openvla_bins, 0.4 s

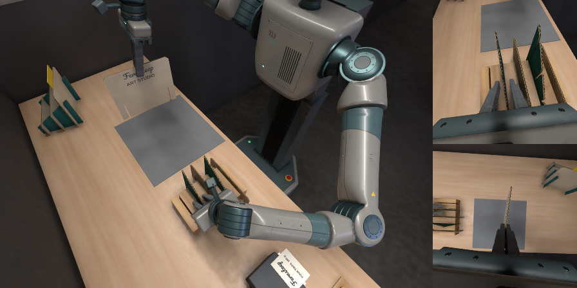R -255 -239 699, -18 65 74, -54 -69 48, 3. L -53 196 721, -36 10 93, 78 -51 36, 29. Base. Camera 773, 1 -57 -82

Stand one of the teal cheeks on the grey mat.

128 128 128 128 128 128 0 128 128 128 128 129 129 0 128 128 128
